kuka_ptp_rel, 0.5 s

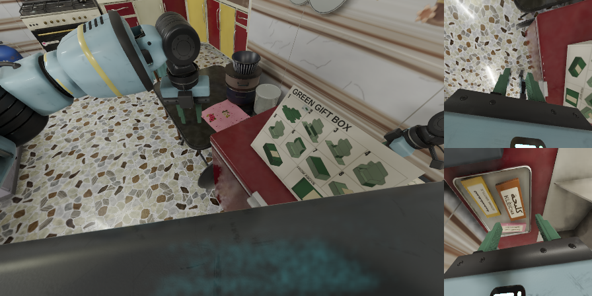R joints 74 91 -85 88 106 -53 140, 377 -595 112, 28 19 -94, -49 87 3, 70. L joints 102 14 -84 86 88 -97 69, 478 26 273, 7 2 -100, -5 -100 -2, 34. Torso joints 507. Base. Head -8 52. Camera 102 -11 602, 61 -9 -79, -14 -99 0

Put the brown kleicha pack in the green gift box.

R: PTP_REL {A1 -5.15, A2 -6.43, A3 -2.67, A4 -6.47, A5 0.62, A6 8.61, A7 -2.16}
R: GRIP(67.4)
L: PTP_REL {A1 0.00, A2 0.04, A3 0.00, A4 0.09, A5 0.01, A6 0.00, A7 0.05}
